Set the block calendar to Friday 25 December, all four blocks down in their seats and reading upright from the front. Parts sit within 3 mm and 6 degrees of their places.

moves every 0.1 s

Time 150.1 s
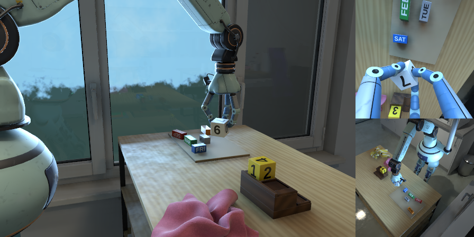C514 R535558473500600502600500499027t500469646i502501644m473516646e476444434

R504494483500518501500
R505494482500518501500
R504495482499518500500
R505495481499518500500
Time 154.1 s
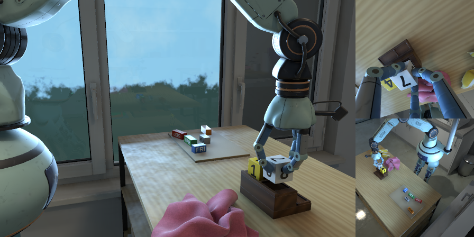C514 R556562391502600502435503424027t500469646i502501644m473516646e487445395

hold
hold
R500500500
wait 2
R501500500
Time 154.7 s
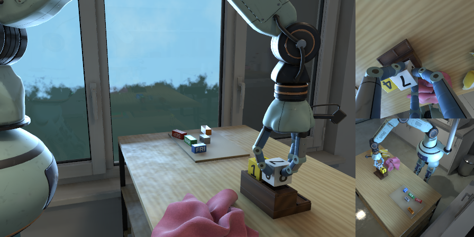C514 R556564391502600502435503424027t500469646i502501644m473516646e487445395

R501501501501500501500
R500503501501499502500
R500503501501498502500
R501503502502498502500
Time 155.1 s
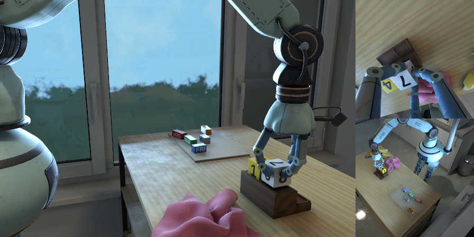C514 R556565392500600503436503423027t500469646i502501644m473516646e488447395

R501503502
R500503501501499501500
R500502501501499501500
hold
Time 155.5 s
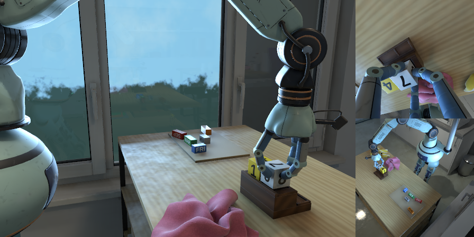C514 R556566392498600505438503422027t500469646i502501644m473516646e490449394

hold
R500500500
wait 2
R500500499
hold
R500501499
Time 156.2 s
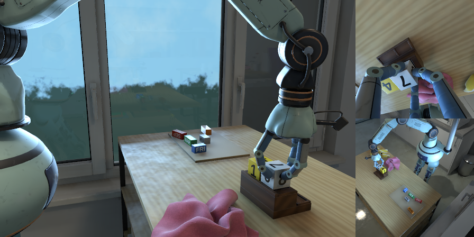C514 R556566392498600506438503422027t500469646i502501644m473516646e490449394

hold
R500502500
R500502500
R500502500
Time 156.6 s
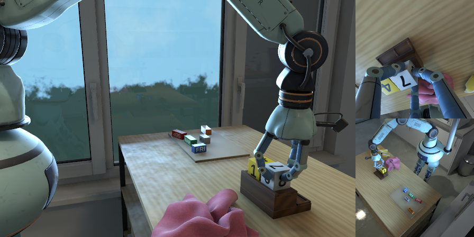C514 R556567392498600506438503422027t500469646i502501644m473516646e490449394

R500502500
R500502500
R500502500
hold
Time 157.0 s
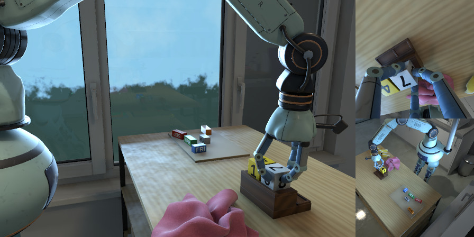C514 R556568392498600506438503422027t500469646i502501644m473516646e490450394

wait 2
Rt500507498i499499499m507492497
Rt500501500i499500500m501500500
Rt500498500i502501500m498501500
Rt500496500i504502500m496502500
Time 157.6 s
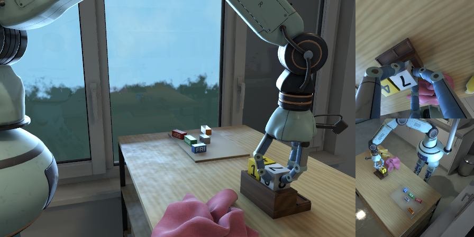C514 R556568392498600506438503422030t500467647i503502645m472517646e490450394

Rt500490500i516509501m491504500
Rt500476500i535520502m479511500
Rt500482500i536521502m483509500
Rt500492500i527516501m491505500
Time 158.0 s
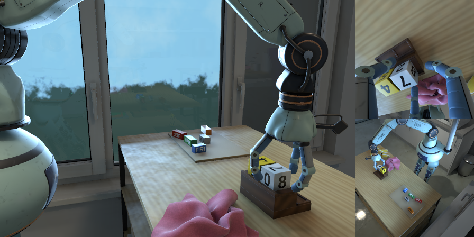C514 R556568392498600506438503422081t500446647i534520647m454526646e490450394

Rt500502500m501500500
Rm503499500
Ri503501500m502499500
hold
hold
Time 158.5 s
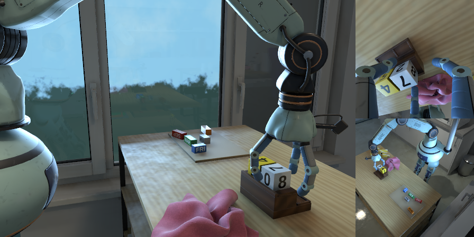C514 R556568392498600506438503422084t500449647i543525647m456525646e490450394

R500495500
R499490500
R499484501500499500500
R499479502500498500500
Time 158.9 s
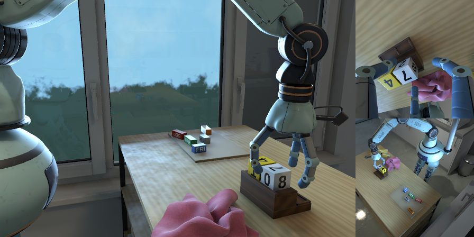C514 R556562392498600506438503421084t500449647i543525647m456525646e489447394

R497476506500496500500
R494476512500493500500
R489482521499489499500
R485489528499486499500
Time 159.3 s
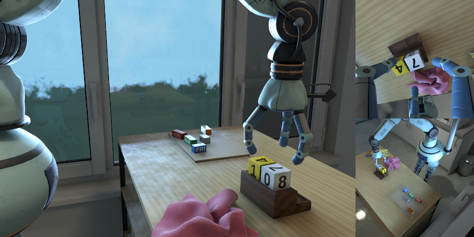C514 R552554399499600505449503414084t500449647i543525647m456525646e484440397

R484494532500485499500
R484497533500485499500
R482500533500485500500
R481501533500485499500
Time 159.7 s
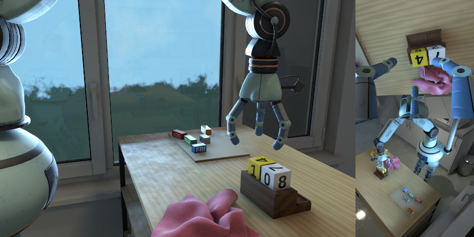C514 R545553414499600504470503405084t500449647i543525647m456525646e479435404

R481501533500486499500
R482499533500486499500
R482500533500485499500
R483501534500485499500
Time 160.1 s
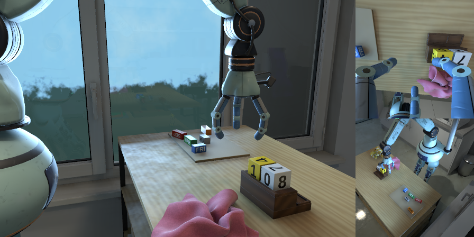C514 R537553428501600503492503400084t500449647i543525647m456525646e475432411

R482503534500486499500
R482504533500486499500
R482504532500486499500
R483504533500486499500
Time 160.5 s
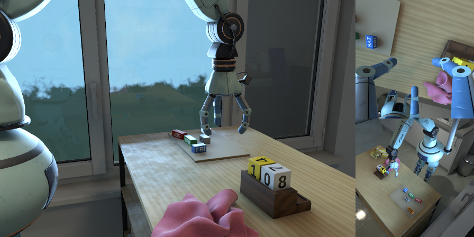C514 R529555443502600503514502401084t500449647i543525647m456525646e471430418

R483504533500486499500
R483504533500486499500
R483504534500486499500
R483505534500486499500
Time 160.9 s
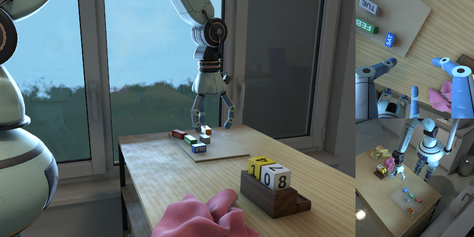C514 R522556458503600503535501406084t500449647i543525647m456525646e468431425

R482506534500485499500
R481506533500485499500
R482506532500486499500
R483507531500486499500
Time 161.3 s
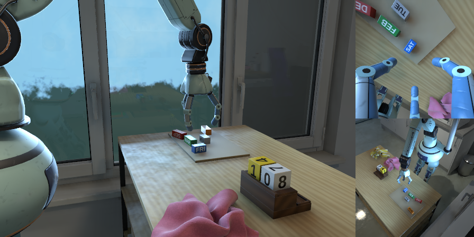C514 R514559472504600503555500416084t500449647i543525647m456525646e466432433

R483508531500486499500
R484508530500486499500
R483510531500486499500
R483511532500486499500
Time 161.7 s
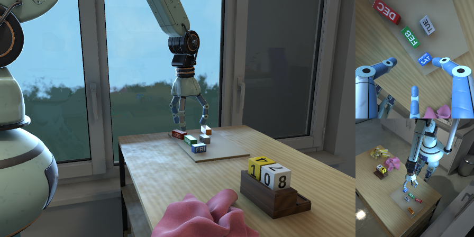C514 R507563486505600503571498430084t500449647i543525647m456525646e463436441

R484512532500487499500
R485514532500487499500
R486516529500488499500
R488516525500490500500
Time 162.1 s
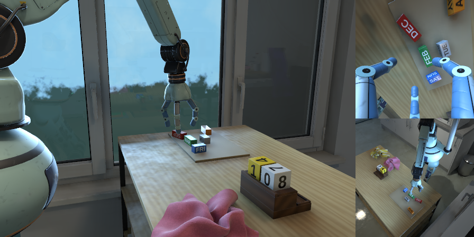C514 R501569499506600503583497444084t500449647i543525647m456525646e462442450

R490514520500492500500
R492513515500494499500
R495512509501496499500
R497510505501498500500
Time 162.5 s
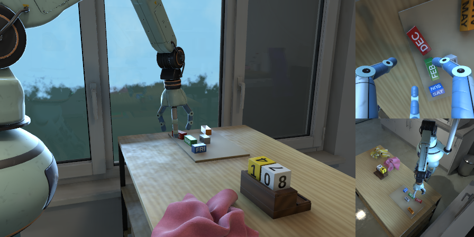C514 R498575505506600504587496451084t500449647i543525647m456525646e461447455

R498506502
hold
hold
hold
R499502501
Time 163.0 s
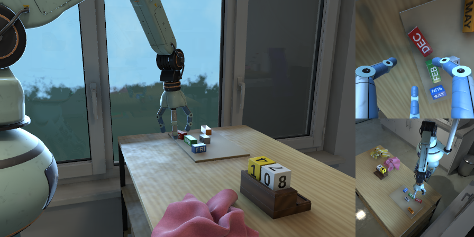C514 R497576505506600504587497451084t500449647i543525647m456525646e461448456

R498505502
R498507501
R500508500
R500509500
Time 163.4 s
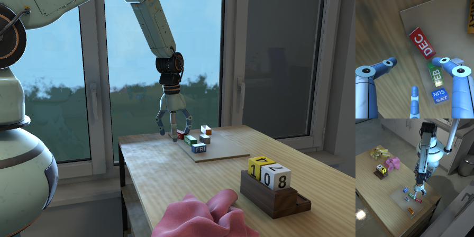C514 R497579506506600504587497451084t500449647i543525647m456525646e461450457

R500509500
R500507500
R500506500
R499504501
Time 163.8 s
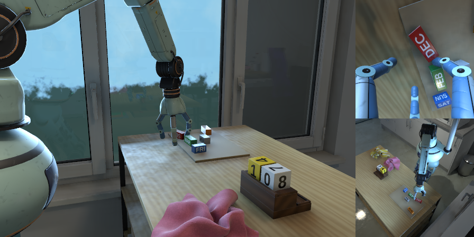C514 R497582506506600504587497451084t500449647i543525647m456525646e462452458

R498502502
R497501503
R497500504
R496500504
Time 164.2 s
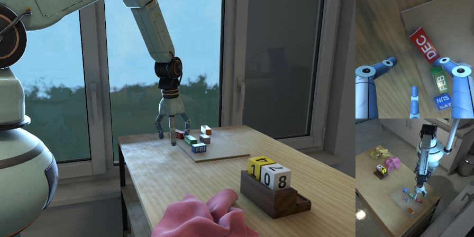C514 R496582507506600504587496451084t500449647i543525647m456525646e462453459

R496501505
R495501505
R495500505
R496500504
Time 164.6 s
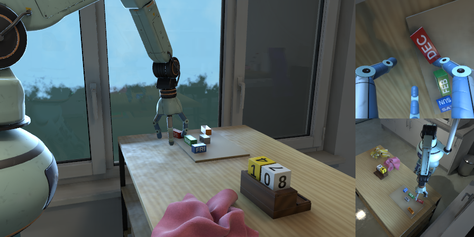C514 R494583510506600504587496451084t500449647i543525647m456525646e461453460

R498500503
R498500502
hold
R500500501
hold
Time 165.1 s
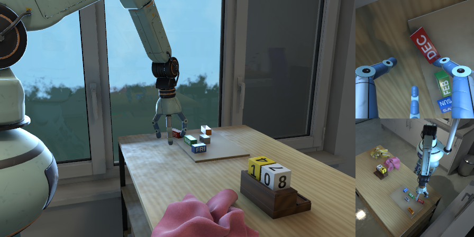C514 R493583510506600504587497451084t500449647i543525647m456525646e460453460

R500500500
hold
R500499500i499500500m501499500
R501497499t500505499i494497499m506496499
R502496497t500501500i499500500m501500500
R502495497t500506499i493496499m507496499
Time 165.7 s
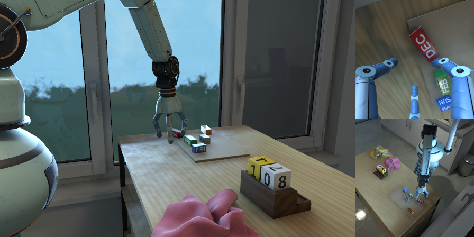C514 R493582510506600504587497451078t500452646i540523646m459523646e460453460

R501493497501500499500t500499500i502501500m498501500
R500489498502500499500
R499486499504500499500m497502501
R499486501507500498500
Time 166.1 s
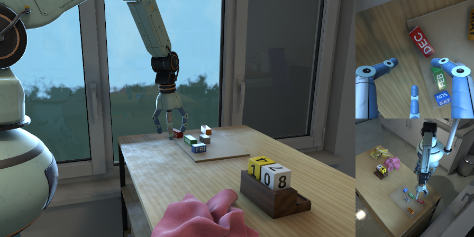C514 R493577509507599507587497451080t500452646i541524646m458524646e459448457

R499488501509500497500
R499490502511500497500
R499491503512501496500
R498492503512501495500
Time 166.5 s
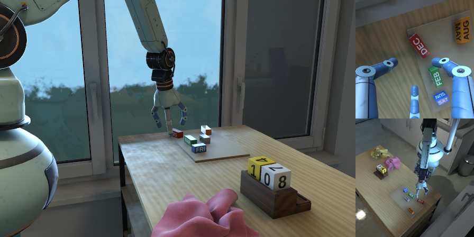C514 R493572510513597523587500450081t500451646i542524646m458524647e458442453

R498493503512500494500
R498494503511500493500
R497495503510500493500
R496496504510501492500
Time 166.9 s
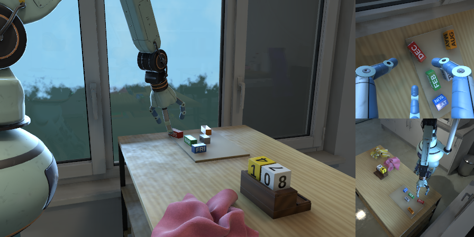C514 R493570512522590538587500450081t500451646i542524646m458524647e456438451

R497496504510501491500
R497497504509500491500
R497497504508500490500
R498498504508501490500
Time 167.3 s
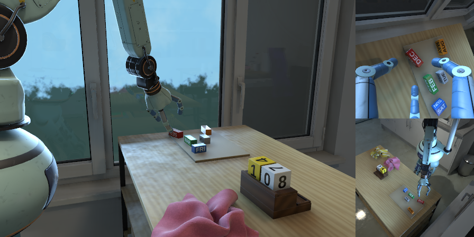C514 R492568514534580549586494449081t500451646i542524646m458524647e454438452

R499498504507501489500
R499499504506500488500
R499500504506500488500
R499500504505500488500
